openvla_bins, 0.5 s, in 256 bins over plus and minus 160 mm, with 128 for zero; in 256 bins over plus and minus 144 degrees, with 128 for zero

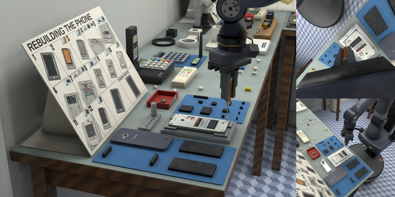R 202 -12 1137, 2 92 39, -75 27 -60, 13. Base. Camera 537, -2 -92 -39

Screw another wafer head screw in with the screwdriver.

127 132 131 128 136 132 1 128 128 128
